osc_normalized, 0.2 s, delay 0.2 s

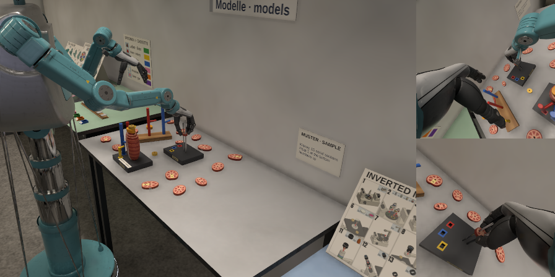R 594 -70 127, 3 2 -100, 96 27 3, 19, tips 15 29 125, 21 63 125, 4 63 125. L 401 83 337, 0 0 -100, -100 0 0, 96, tips 15 12 123, 21 -106 124, 4 -106 125. Base. Camera 206 -1490 750, 30 86 -41, 94 -33 0

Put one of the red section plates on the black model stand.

[0.000, 0.000, 0.000, 0.000, 0.000, 0.000, 0.52, -0.004, -0.064, 0.013, 0.002, 0.049, 0.011, -0.001, 0.030, 0.009, 0.000, 0.000, 0.000, 0.000, 0.000, 0.000, -1.00, 0.000, 0.000, 0.000, 0.000, 0.000, 0.000, 0.000, 0.000, 0.000, 0.000, 0.000, 0.000]
